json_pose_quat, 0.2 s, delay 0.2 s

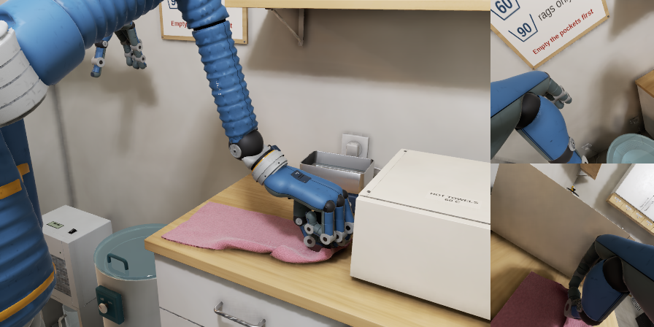R 573 -592 30, 0 -28 -96, 0 -96 28, 0, tips 29 63 175, 34 84 178, 11 72 101, -19 69 90. L 704 191 373, 0 0 -100, -100 0 0, 154, tips 26 17 196, 37 -167 198, 7 -168 200, -22 -169 194. Camera -318 -928 600, 79 50 -36, 53 -85 -1
{"right": {"position": [0.573, -0.592, 0.030], "rotation": [0.140, 0.990, 0.001, 0.001], "gripper": 0.000, "thumb": [0.029, 0.063, 0.175], "index": [0.034, 0.084, 0.178], "middle": [0.011, 0.072, 0.101], "ring": [-0.019, 0.069, 0.090]}, "left": {"position": [0.704, 0.191, 0.373], "rotation": [0.000, 0.707, -0.707, -0.001], "gripper": 0.154, "thumb": [0.026, 0.017, 0.196], "index": [0.037, -0.167, 0.198], "middle": [0.007, -0.168, 0.200], "ring": [-0.022, -0.169, 0.194]}}

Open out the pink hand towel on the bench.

{"right": {"rotation": [0.139, 0.990, 0.001, 0.001], "gripper": 0.009, "thumb": [0.030, 0.049, 0.176], "index": [0.031, 0.101, 0.178], "middle": [0.011, 0.069, 0.116], "ring": [-0.019, 0.064, 0.105]}, "left": {"position": [0.705, 0.191, 0.373]}}
